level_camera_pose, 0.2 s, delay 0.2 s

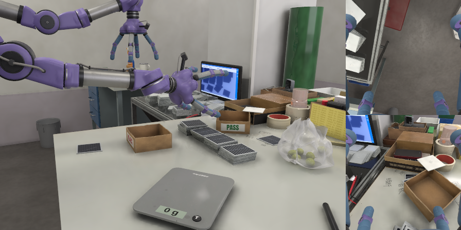R 124 211 1127, 73 24 65, 34 69 -64, 195, tips 0 -110 179, 110 0 178, 0 110 179, -110 0 179. L -192 102 1485, 0 100 0, -2 0 -100, 195, tips 0 110 179, 110 0 179, 0 -110 179, -110 0 179. Camera 361, 0 26 96, 100 0 0
R531553532573524565534569436195t500500500i500500500m500500500r500500500 L452525621500600500498500400195t500500500i500500500m500500500r500500500

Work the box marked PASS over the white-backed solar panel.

R526557531573524565534569436195t500499500m500500499
